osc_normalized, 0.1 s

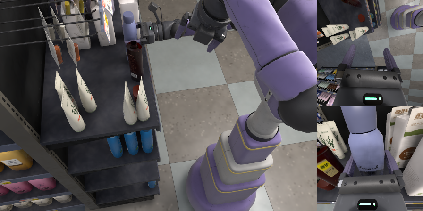R 461 -309 1179, 100 1 0, 1 -100 0, 68. L 315 -18 1419, 19 -28 -94, -88 39 -29, 68. Camera 467 403 1863, -8 -51 -85, -99 17 0

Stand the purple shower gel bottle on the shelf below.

[0.000, 0.000, 0.000, 0.000, 0.000, 0.000, 0.00, 0.000, 0.000, 0.000, 0.000, 0.000, 0.000, -1.00]
